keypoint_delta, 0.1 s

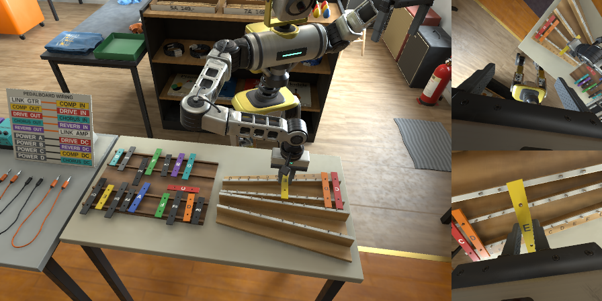R 195 750 622, 0 100 0, -99 0 15, 21. L 437 315 750, 0 100 0, -94 0 -34, 110. Base. Camera 852, 0 70 71, 100 0 0

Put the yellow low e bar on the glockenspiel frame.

R553500502481500503523500497 L500500500 B500500500
